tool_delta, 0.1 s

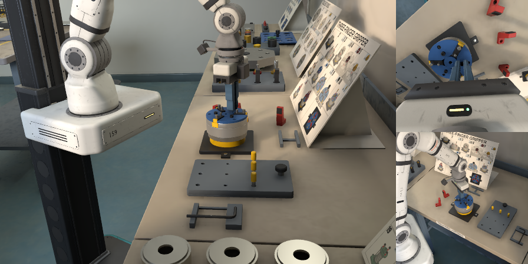R 74 365 1042, 1 100 0, 53 0 85, 8. Base. Camera 468, -2 39 92, 100 5 0

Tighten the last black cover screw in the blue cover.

R500500500500500541492 B500500500
